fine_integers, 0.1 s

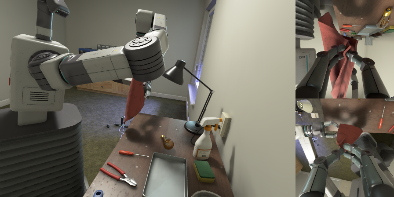R 479 -156 1153, 6 20 -98, -66 -72 -19, 0, tips 0 -8 145, 12 4 146, -12 4 146. L 535 -113 948, -66 -66 -37, 71 -71 0, 0, tips 0 9 147, 12 -6 148, -12 -6 149. Camera 49 -885 1297, 54 77 -35, 83 -54 9
47941,-15619,115315,-27354,10474,190,0,0,-826,14516,1152,389,14613,-1151,404,14617,53480,-11317,94795,21233,8831,-14345,0,0,901,14729,1152,-597,14832,-1151,-578,14856

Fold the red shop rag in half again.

47936,-15604,115333,-27356,10462,189,0,0,2018,12717,1151,-1808,13391,-1151,-1738,13393,53476,-11316,94786,21230,8834,-14346,0,0,-2505,12576,1151,1924,13362,-1151,1991,13352
